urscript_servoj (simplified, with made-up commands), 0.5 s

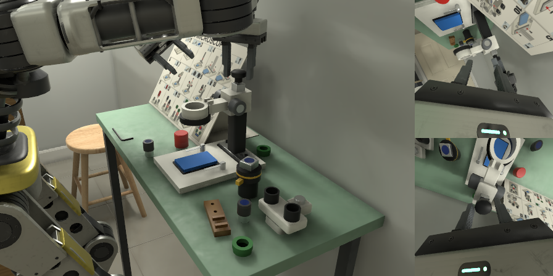R joints 98 26 -90 86 97 -93 -159, 485 -93 229, 0 0 -100, -64 77 0, 45. L joints 84 64 -98 131 -105 16 -34, 394 48 231, 35 -84 -41, 82 7 57, 50. Torso joints 403. Base. Camera 78 -847 484, 36 82 -44, 92 -40 -1
right: servoj([1.7142, 0.4475, -1.5780, 1.4950, 1.6958, -1.6301, -2.7820])
right: rq_move(150)
left: servoj([1.4715, 1.1143, -1.7049, 2.2942, -1.8240, 0.2817, -0.5916])
left: rq_move(140)
set_torso([0.403])
set_base([0.000, 0.000, 0.0000])

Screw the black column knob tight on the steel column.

right: servoj([1.7140, 0.4487, -1.5861, 1.4991, 1.6953, -1.6220, -2.7585])
right: rq_move(254)
left: servoj([1.4638, 1.1137, -1.7071, 2.2923, -1.8333, 0.2768, -0.5907])
set_torso([0.406])
set_base([0.000, 0.000, -0.0002])
